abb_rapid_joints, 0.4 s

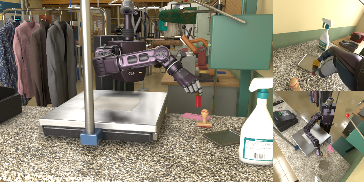R joints 87 34 -76 78 68 -57 70, 665 -79 1113, 11 52 -85, 98 -21 0, 6, tips 13 26 104, 15 51 106, 5 38 53, -9 36 47, -18 35 42. Torso joints 704. Camera 1431 -895 1371, -80 55 -22, 57 82 0
MoveAbsJ [86.9,34.4,-75.7,78.3,67.7,-57.3,69.5], vmax, fine, tool0;
g_MoveTo 6.2;
Set_thumb [13.0,25.6,104.1];
Set_index [14.6,51.2,105.6];
Set_middle [5.0,37.7,52.7];
Set_ring [-8.9,36.4,46.9];
Set_little [-18.5,35.5,42.3];
Set_torso [703.8];

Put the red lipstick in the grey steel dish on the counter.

MoveAbsJ [87.9,18.9,-80.3,56.4,59.1,-54.9,79.7], vmax, fine, tool0;
g_MoveTo 0.0;
Set_thumb [15.2,40.4,99.2];
Set_index [15.1,37.0,99.8];
Set_ring [-9.1,36.6,46.9];
Set_little [-18.2,35.5,42.2];
